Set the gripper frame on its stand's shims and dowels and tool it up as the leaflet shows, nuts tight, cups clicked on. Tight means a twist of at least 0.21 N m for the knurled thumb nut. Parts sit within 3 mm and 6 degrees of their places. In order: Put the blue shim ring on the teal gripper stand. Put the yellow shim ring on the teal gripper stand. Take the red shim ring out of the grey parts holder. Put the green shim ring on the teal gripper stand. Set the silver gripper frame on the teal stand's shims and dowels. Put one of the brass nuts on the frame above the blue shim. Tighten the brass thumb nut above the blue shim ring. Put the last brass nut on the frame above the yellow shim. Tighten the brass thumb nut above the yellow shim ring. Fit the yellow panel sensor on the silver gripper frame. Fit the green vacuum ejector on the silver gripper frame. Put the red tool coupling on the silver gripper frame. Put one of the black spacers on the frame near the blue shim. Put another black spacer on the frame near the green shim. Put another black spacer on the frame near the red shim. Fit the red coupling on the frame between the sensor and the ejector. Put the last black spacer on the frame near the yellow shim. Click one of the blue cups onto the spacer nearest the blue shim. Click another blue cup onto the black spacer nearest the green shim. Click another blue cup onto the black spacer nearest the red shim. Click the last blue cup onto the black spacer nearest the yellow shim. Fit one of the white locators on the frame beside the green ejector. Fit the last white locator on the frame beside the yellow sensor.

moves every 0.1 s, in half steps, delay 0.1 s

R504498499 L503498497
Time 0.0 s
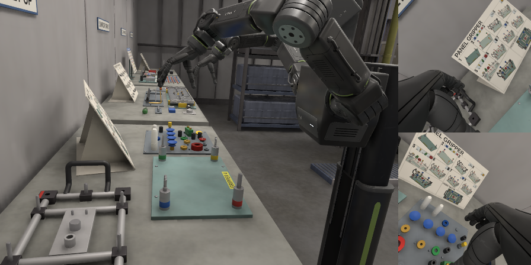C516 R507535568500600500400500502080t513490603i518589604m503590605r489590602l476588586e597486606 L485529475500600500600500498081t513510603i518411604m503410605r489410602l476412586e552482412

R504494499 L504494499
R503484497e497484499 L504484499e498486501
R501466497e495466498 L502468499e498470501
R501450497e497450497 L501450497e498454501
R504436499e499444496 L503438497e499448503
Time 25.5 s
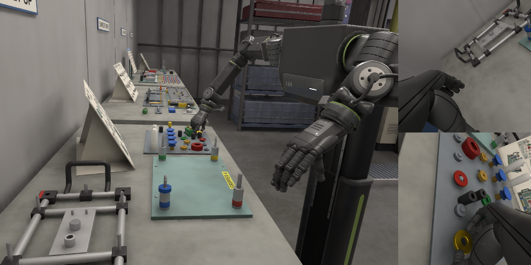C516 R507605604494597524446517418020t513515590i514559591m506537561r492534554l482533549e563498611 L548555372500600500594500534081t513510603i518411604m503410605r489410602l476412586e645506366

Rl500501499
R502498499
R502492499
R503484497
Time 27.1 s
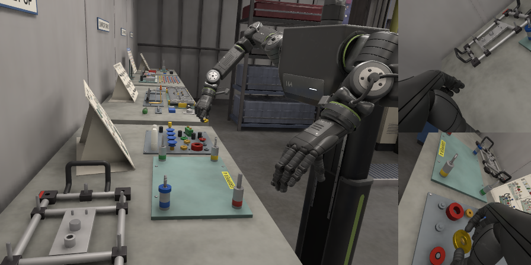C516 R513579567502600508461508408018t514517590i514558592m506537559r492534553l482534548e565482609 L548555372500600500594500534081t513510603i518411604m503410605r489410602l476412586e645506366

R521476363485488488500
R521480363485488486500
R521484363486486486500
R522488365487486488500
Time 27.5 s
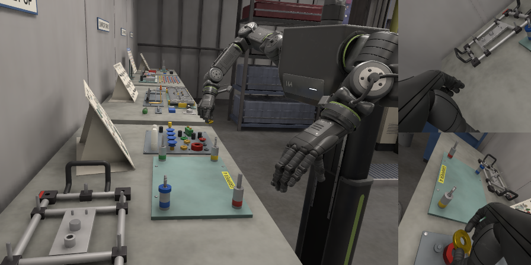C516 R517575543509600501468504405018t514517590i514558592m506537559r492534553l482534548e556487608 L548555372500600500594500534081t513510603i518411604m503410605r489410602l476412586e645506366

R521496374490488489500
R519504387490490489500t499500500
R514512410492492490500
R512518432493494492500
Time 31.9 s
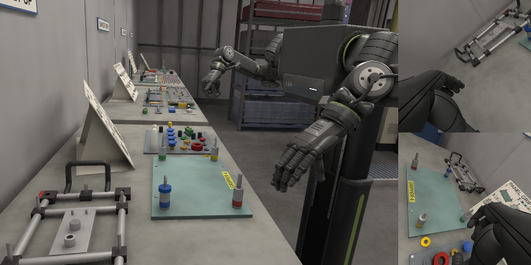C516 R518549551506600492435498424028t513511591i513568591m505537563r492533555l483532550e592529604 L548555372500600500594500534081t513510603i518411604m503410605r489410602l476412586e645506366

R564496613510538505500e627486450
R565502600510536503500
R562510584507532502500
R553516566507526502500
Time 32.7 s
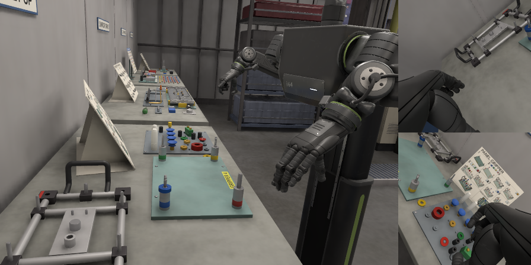C516 R536551580500600499412499452028t513511591i513568591m505537563r492533555l483532550e625530587 L549555372500600500594500534081t513510603i518411604m503410605r489410602l476412586e645507366

hold
R500502500
hold
hold
hold
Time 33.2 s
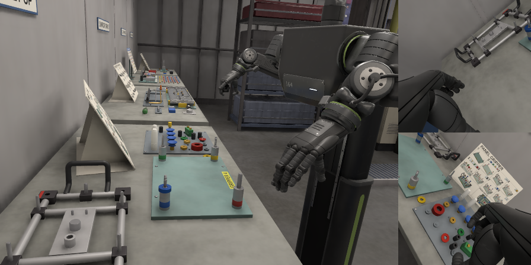C516 R537552581500600500411500454028t513511591i513568591m505537563r492533555l483532550e626530586 L549555372500600500594500534081t513510603i518411604m503410605r489410602l476412586e645507366

hold
R499500503
R497502503
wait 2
R500500500
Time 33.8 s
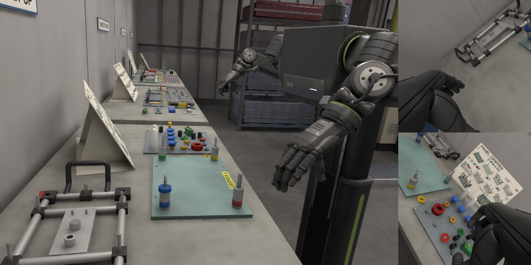C516 R537552581500600500411500454028t513511591i513568591m505537563r492533555l483532550e626530586 L549555372500600500594500534081t513510603i518411604m503410605r489410602l476412586e645507366

hold
R500498500t500501500i500498500
R495494498500498500500t500503500m500500499
R489488493500496500500t500501500i500499500m501500500
R474486482500492500500
R461488467500490500500
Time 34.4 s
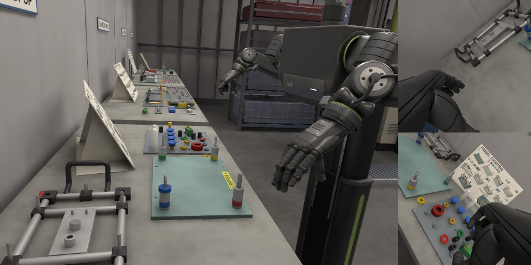C516 R536551581500600500412500452026t513513591i513566591m505537562r492533555l483532550e625530587 L549555372500600500594500534081t513510603i518411604m503410605r489410602l476412586e645507366

R441496449500486500500
R430506434498482501500
R424518419498478501500
R425530408499476503500
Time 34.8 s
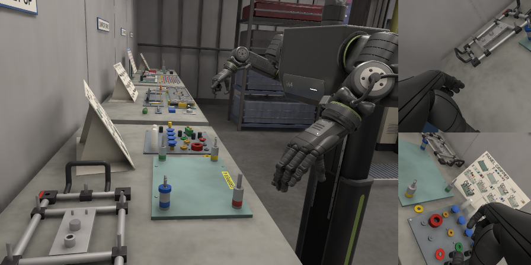C516 R524551570500600500418500443026t513513591i513567591m506537563r492533555l483532550e611529597 L549555372500600500594500534081t513510603i518411604m503410605r489410602l476412586e645507366

R431542402499474503500
R440552398499474503500e396522524
R455564399499474503500e409524513
R469576401499476503500
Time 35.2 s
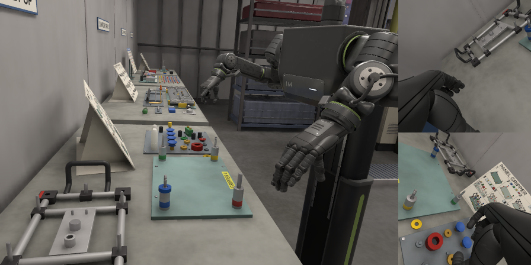C516 R513560552500600500427500431026t513513591i513567591m506537563r492533555l483532550e593531603 L548555372500600500594500534081t513510603i518411604m503410605r489410602l476412586e645507366

R486588407499476503500
R499598415499474503500
R510606426499474503500
R518612438498474501500
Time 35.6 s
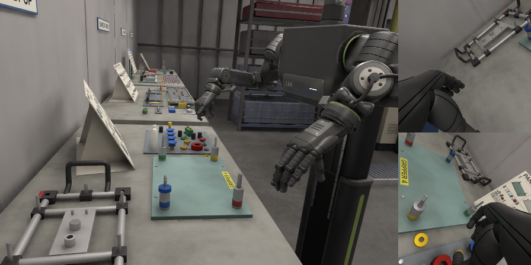C516 R511574538500600500437500422026t513513591i513567591m506537563r492533555l483532550e584533604 L548555372500600500594500534081t513510603i518411604m503410605r489410602l476412586e645506366

R522610454498476501500
R520604467498478501500
R514590480498482501500
R509574490498486501500
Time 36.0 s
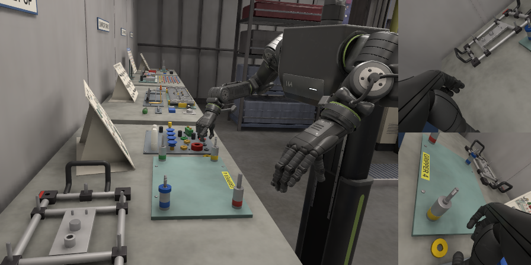C516 R514593531500600500449499414026t513513591i513567591m506537563r492533555l483532550e578537602 L548555372500600500594500534081t513510603i518411604m503410605r489410602l476412586e645506366

R507554495498490501500
R504534499
R502518499
hold
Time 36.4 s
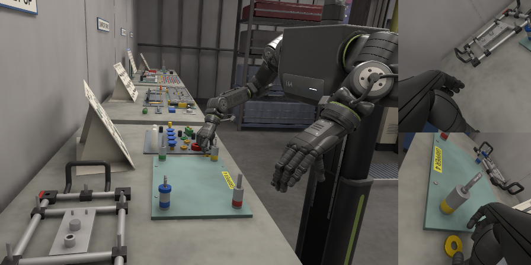C516 R515602529500600499454499411026t513513591i513567591m506537563r492533555l483532550e576539600 L548555372500600500594500534081t513510603i518411604m503410605r489410602l476412586e645506366

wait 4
R503498501
hold
hold
hold
R501506502
R499514504
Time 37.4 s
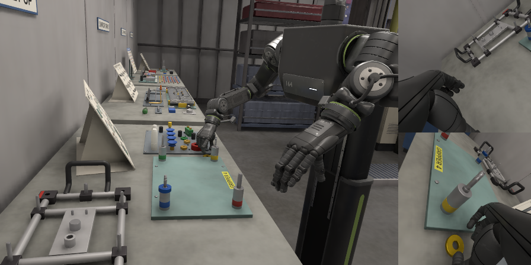C516 R515602529499600499454498411026t513513591i513567591m506537563r492533555l483532550e577540600 L548555372500600500594500534081t513510603i518411604m503410605r489410602l476412586e645506366

R499522504
R501526504
R501526502
R501522502t500502500i500497500
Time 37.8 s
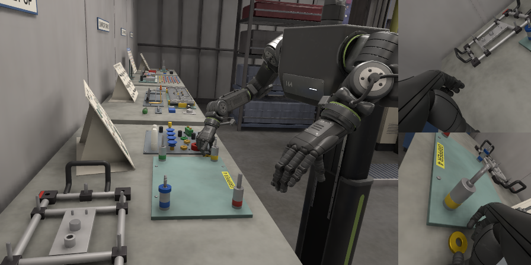C516 R515606530499600498454498411026t513513591i513566591m506537563r492533555l483532550e577541599 L548555372500600500594500534081t513510603i518411604m503410605r489410602l476412586e645506366

R503520501t500504500i500496502
R503520503
Rt501503500i500497503
Rt501502500i500497503
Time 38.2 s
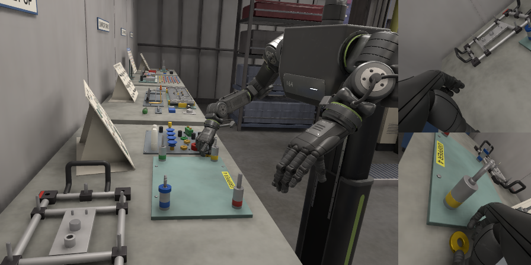C516 R514607529498600497454497411021t513516591i514563588m506537563r492533555l483532550e576542599 L549555372500600500594500534081t513510603i518411604m503410605r489410602l476412586e645506366

hold
Rt500502500
Rt500503500
Rt500503500
Rt500503500i499502504
hold
Rt500502500
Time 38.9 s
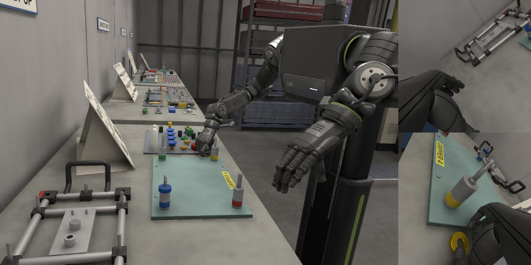C516 R514607529498600497453497412017t514520591i514563588m506537563r492533555l483532550e576542599 L549556372500600500594500534081t513510603i518411604m503410605r489410602l476412586e645506366

hold
Ri499502504
R504514505t500501500
R504508505t500497500i499501504
R504500505t500498500i499500504m500500498r500501499l500501499
Rt500498499r500501498
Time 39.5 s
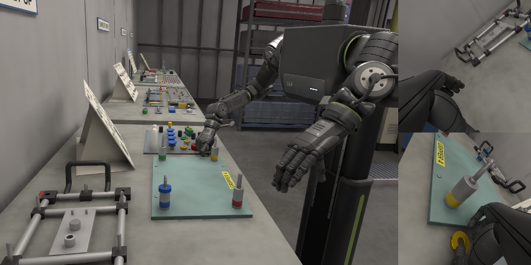C516 R514607530499600497454497412017t514521591i514565588m506537563r492533555l483532550e577541599 L549555372500600500594500534081t513510603i518411604m503410605r489410602l476412586e645506366

R503500503m500500497l500501499
R503496503r500500498l500500499
R503488503502498499500l500500499
R501474502499496498500t500501500
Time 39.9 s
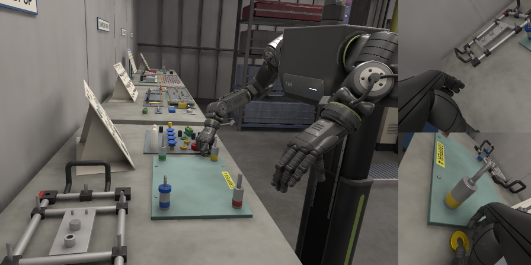C516 R515606530499600498454498411018t514520590i513565591m506537560r492534553l482533548e577541599 L548555372500600500594500534081t513510603i518411604m503410605r489410602l476412586e645506366

R500456500498494494500i500499500e488478513
R502434495495492491500e479466518
R505416490494490489500t501502501i501495500m499500503r500500503l500499502e469458522
R509398478493486486500e459452523
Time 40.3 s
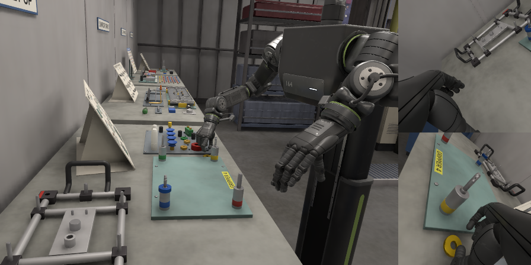C516 R515597529502600496457498410017t514521590i513564591m506537559r492534553l482533548e573535603 L548555372500600500594500534081t513510603i518411604m503410605r489410602l476412586e645506366

R513392466494484483500i500495500
R520400450493484481500t500501500i500495500m500500501l500500501
R524422443494486483500i501495500
R525458444495488485500t500501500i501495500
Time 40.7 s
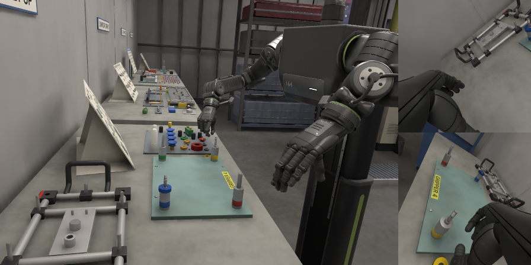C516 R518580523512599494465499406011t515523591i514558591m505537562r492534556l482532550e564529605 L548555372500600500594500534081t513510603i518411604m503410605r489410602l476412586e645506366

R521488452496490489500t500502500i501495500
R515508469t500503500i500495500
R507514485t500503500i500495500
Rt500503500i500495500
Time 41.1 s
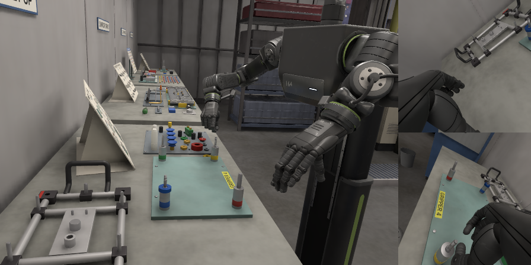C516 R521577516518598493470499405007t515525591i515552592m505537562r492534556l482533550e559530603 L548555372500600500594500534081t513510603i518411604m503410605r489410602l476412586e645506366

R503506501t500503500i501495500
R503502501i501495500
Rt500503500i501495500
Rt500504500i500495500
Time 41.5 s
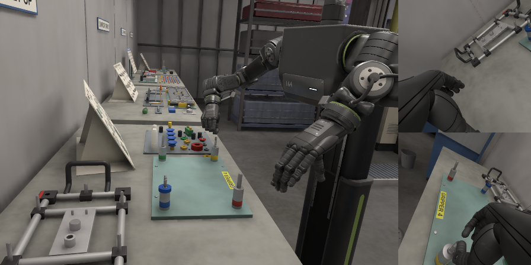C516 R521579515519598493470499405001t515528591i516547592m505536562r492534556l482533550e559531602 L548555372500600500594500534081t513510603i518411604m503410605r489410602l476412586e645506366

R501498502t500498500i499507500
R501490508t499491501i498514500
R498484518501500504500t499486501i498519500
R489492536501500508500t499486500i498516499
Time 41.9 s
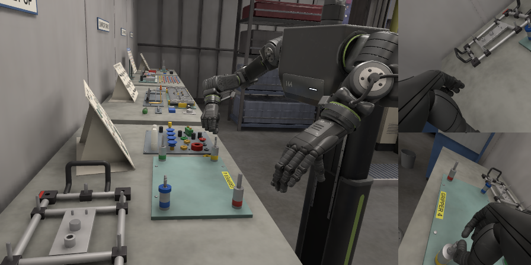C516 R521578515519598493470499405003t515527591i515550592m505537562r492534556l482533550e559531602 L548555372500600500594500534081t513510603i518411604m503410605r489410602l476412586e645506366

R485510552502500512500t499490500i499510499
R481544560504500516500t499494499
R483574559506500517500
R487592547507500519500t500499499
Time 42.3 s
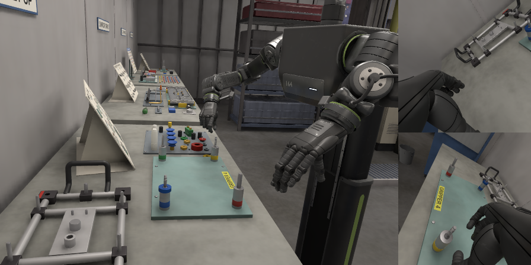C516 R518579523513599493470498405025t513513591i513566591m505537562r492534556l482533550e564527605 L548555372500600500594500534081t513510603i518411604m503410605r489410602l476412586e645506366

R492596532506500517500
R498586518507500514500
R501568508506500511500
R501546504505500507500
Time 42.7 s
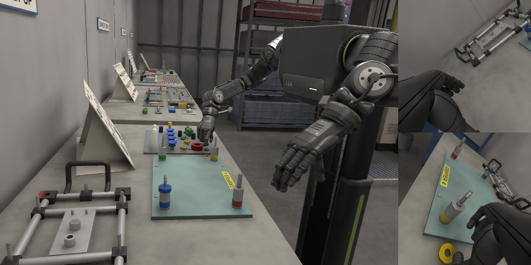C516 R516597529502600497470498405026t513512590i513566591m505537562r492534556l482533550e570533603 L548555372500600500594500534081t513510603i518411604m503410605r489410602l476412586e645506366

R501528502502500506500
hold
hold
hold
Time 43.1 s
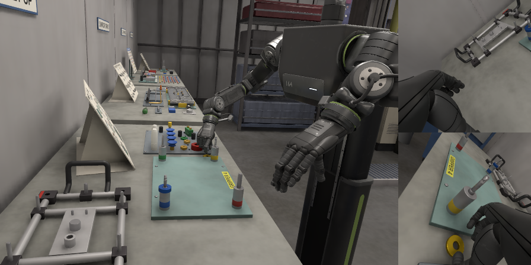C516 R516602530500600499470498405026t513512590i513566591m505537562r492534556l482533550e570535602 L548555372500600500594500534081t513510603i518411604m503410605r489410602l476412586e645506366

R501502502
R499508503
R498514501
R496520501
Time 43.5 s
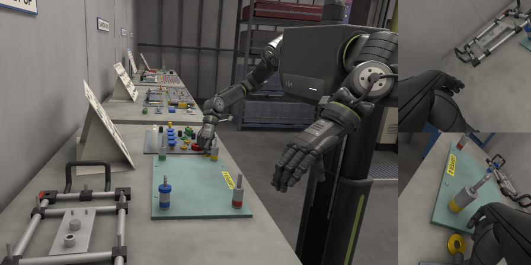C516 R515604530500600499470499405026t513512590i513566591m505537562r492534556l482533550e570536602 L548555372500600500594500534081t513510603i518411604m503410605r489410602l476412586e645506366

R498524501
R499526503
R501522502t500502500i500497500
R501520504t500504500i500496502
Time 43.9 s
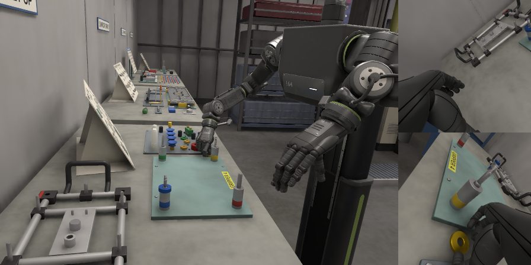C516 R515607529499600498470498405026t513513590i514565588m505537562r492534556l482533550e570538601 L549555372500600500594500534081t513510603i518411604m503410605r489410602l476412586e645506366

R501520504t500504500
Rt501503500i500497504
Rt501502500i500497504
hold
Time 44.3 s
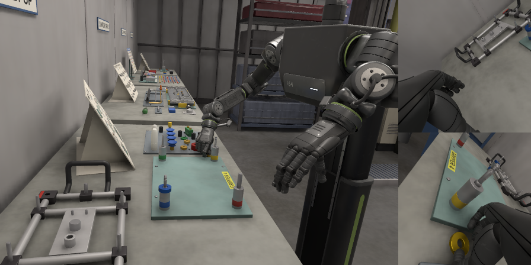C516 R514607529499600497470497405021t514516590i514563587m505537562r492534556l482533550e570538600 L549556372500600500594500534081t513510603i518411604m503410605r489410602l476412586e645506366

Rt500502500
Rt500502500
Rt500503500
Rt500503500
Rt500503500
Ri499502504
Rt500502500
hold
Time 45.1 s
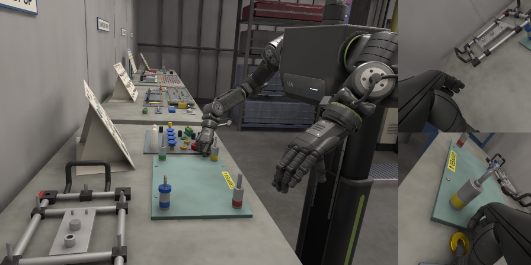C516 R514607529499600497470497405015t514522590i514563587m505537562r492534556l482533550e570539600 L549556372500600500594500534081t513510603i518411604m503410605r489410602l476412586e645506366

R505514509i499502504
R505506507t500497500
R505500507t500498499i499500504m500500499r499500499l500500499
Rm500500498r499500498l500501498
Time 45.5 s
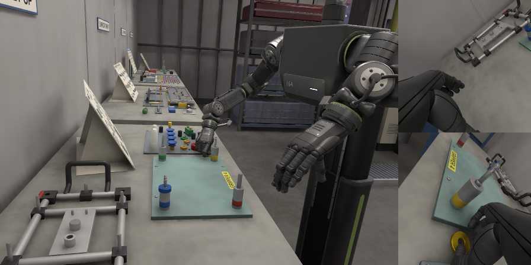C516 R515607529499600497470497405016t514522591i514565587m505537562r492534556l482533550e570538601 L549555372500600500594500534081t513510603i518411604m503410605r489410602l476412586e645506366

R502500506
R501496504m500500498r500500498
R501486504
R501470502499500496500i500499501m500500499l501500499
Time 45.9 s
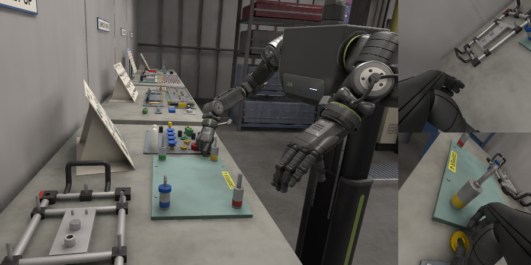C516 R515606530499600498470498405017t514521590i513565590m505537560r491534553l482534548e570537601 L549555372500600500594500534081t513510603i518411604m503410605r489410602l476412586e645506366

R502450499498500494500m500500499r500500499
R503430497497500491500e486466515
R506412487495500487500t500501501i500497501m500500503r500500503l500499502
R510396475494500483500t500502501i500495501l500499503
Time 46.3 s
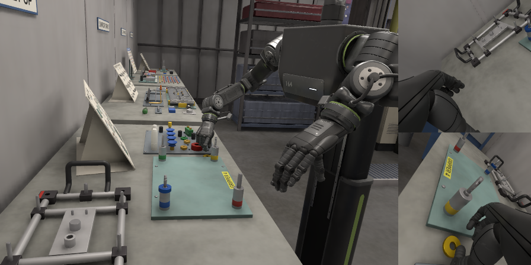C516 R515597529503600497470498405017t514520590i513564591m505537559r492534553l482533547e568532604 L548555372500600500594500534081t513510603i518411604m503410605r489410602l476412586e645506366

R516392462493500481500
R522404450496498482500t500502500i501495500l500500501
R524430443496498484500i501494500
R522464443495500487500
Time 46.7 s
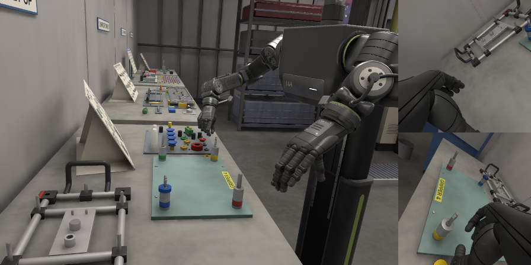C516 R517581524512599494470498405013t514522590i514559592m505537562r492534556l482532550e564527605 L548555372500600500594500534081t513510603i518411604m503410605r489410602l476412586e645506366

R520494455496500489500t500501500i500495500
R513510472t500502500i500495499
R507514489i500494499
Rt501503500i501495500
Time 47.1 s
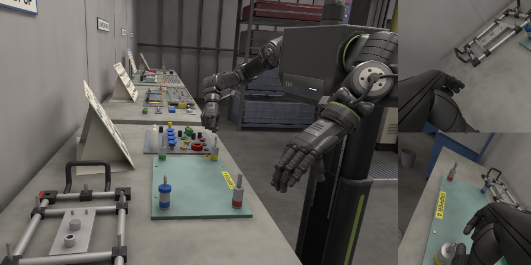C516 R521577515519598493470499405008t514524590i515553592m505537562r492534556l482533550e558529603 L548555372500600500594500534081t513510603i518411604m503410605r489410602l476412586e645506366

R503504501t500503500i500495500
Rt500503500i500495500
Rt500503500i501495500
Rt500503500i501495500
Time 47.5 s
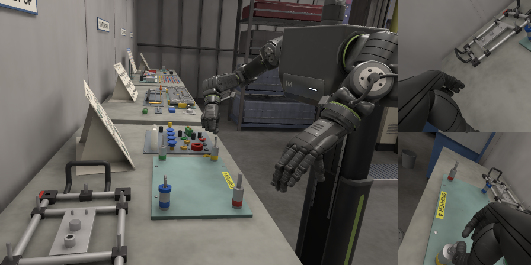C516 R521579515519598493470499405001t514528590i515546592m505537562r492534556l482533550e558530603 L548555372500600500594500534081t513510603i518411604m503410605r489410602l476412586e645506366

Rt500504500
R501496502t500497500i499509500
R503488501t500491501i498515500
R503472501t499485500i497520499
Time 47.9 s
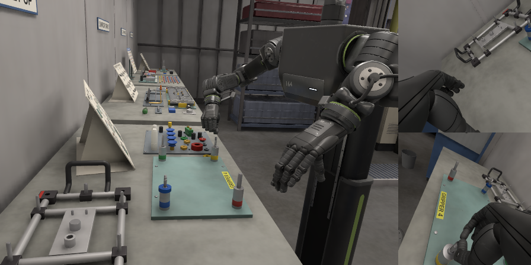C516 R521578515519598493470499405000t514529591i516547592m505537562r492534556l482533550e558529603 L548555372500600500594500534081t513510603i518411604m503410605r489410602l476412586e645506366

R503454501t498485501i497517499
R501434508501498504500t498488501
R499416522501498508500t499494500e507460514
R497406539501496510500t499497499i500502500e533484514
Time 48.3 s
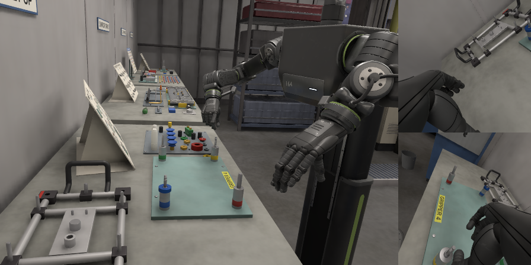C516 R521572515519598493470499405025t513514592i513566591m505537562r492534556l482533550e557525604 L548555372500600500594500534081t513510603i518411604m503410605r489410602l476412586e645506366

R496406565504494511500t500499499
R494414589505494513500e573518508
R493428611507492514500e578504510
R492446620507492513500e577486513
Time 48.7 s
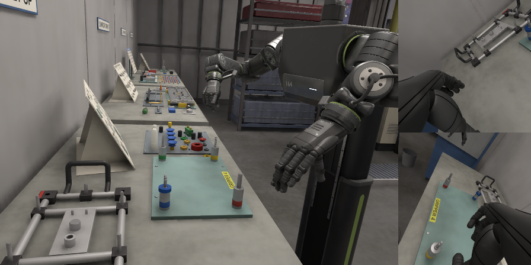C516 R519554527510599495473498404029t513511591i513568591m505537562r492534556l482533550e569526607 L548555372500600500594500534081t513510603i518411604m503410605r489410602l476412586e645506366

R491464618507494513500e572480510
R490484608506494511500e562480507
R492502590505496509500e549492501
R495516568505496507500e535498498
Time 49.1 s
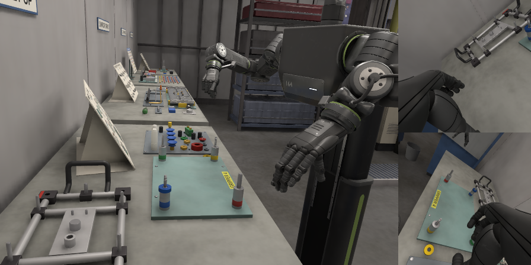C516 R518548544504600497476498403029t513511591i513568591m505537562r492534556l482533550e578523608 L548555372500600500594500534081t513510603i518411604m503410605r489410602l476412586e645506366

R498522541504498505500
R499520522503498503500
R501512508
hold
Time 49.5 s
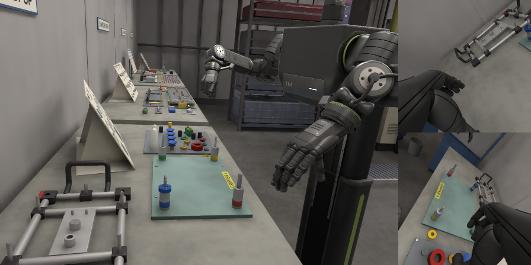C516 R517551553500600499478499402029t513511591i513568591m505537562r492534556l482533550e584524608 L548555372500600500594500534081t513510603i518411604m503410605r489410602l476412586e645506366

hold
hold
R499502498
R496508484500498500500
R489518457498492501500e465500502
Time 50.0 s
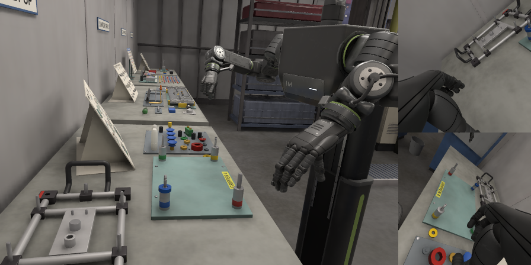C516 R516552553500600500479500402029t513511591i513568591m505537562r492534556l482533550e583524608 L548555372500600500594500534081t513510603i518411604m503410605r489410602l476412586e645506366

R484530427496484501500e441500502
R485540405496480501500e423498500
R492546401496478501500e419490499
R502542412498482501500e427486498
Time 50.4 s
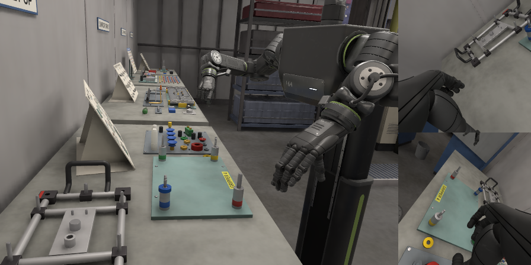C516 R514558541500600499487499401029t513511591i513568591m505537562r492534556l482533550e575523608 L548555372500600500594500534081t513510603i518411604m503410605r489410602l476412586e645506366

R509532435498486501500e446486498
R508518463e470492498
R505508485499496503500e489498498
hold
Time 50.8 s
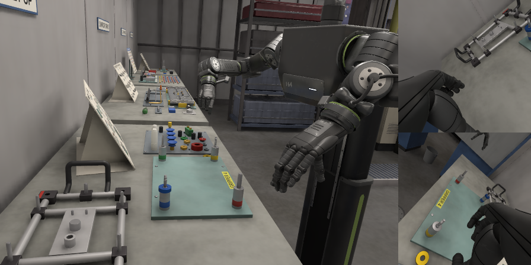C516 R514563530501600499495499400029t513511591i513568591m505537562r492534556l482533550e564520608 L548555372500600500594500534081t513510603i518411604m503410605r489410602l476412586e645506366

hold
hold
R503506501500508500500t500502500i500498500
R503516501500518500500t500504500i500497500r500500499
